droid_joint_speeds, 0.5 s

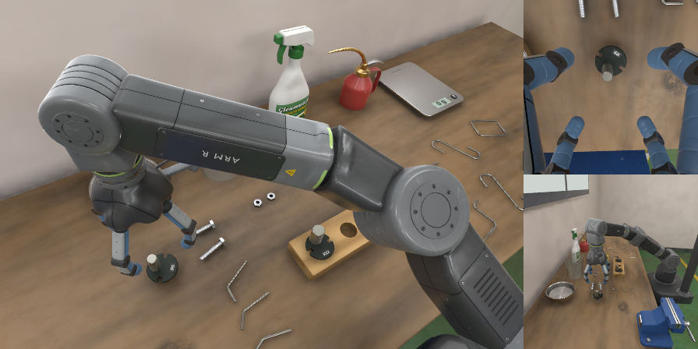R joints -8 57 78 48 123 -106 102, 498 342 143, -3 -2 -100, -71 71 1, 96, tips 0 -56 147, 56 0 147, 0 56 147, -56 0 147. Camera 202 355 620, 51 -37 -78, -53 -85 5

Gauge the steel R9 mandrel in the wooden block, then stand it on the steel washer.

[0.32, -0.13, 0.11, 0.26, 0.11, 0.00, -0.02, 0.24, 0.000, -0.005, 0.000, 0.006, 0.000, 0.000, 0.000, 0.006, 0.000, -0.006, 0.000, 0.000]
